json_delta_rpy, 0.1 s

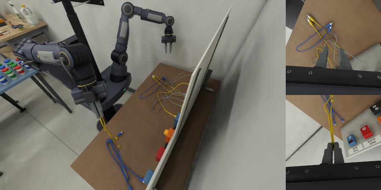R 447 -345 1237, 32 -26 -91, 64 77 0, 3. L 379 464 1057, 17 -25 -95, 83 55 0, 25. Base. Camera 753 -469 1652, -39 53 -76, 85 53 -6

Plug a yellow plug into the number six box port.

{"right": {"position": {"x": 0.3, "y": -0.5, "z": 12.0}, "grip": 0.00}}
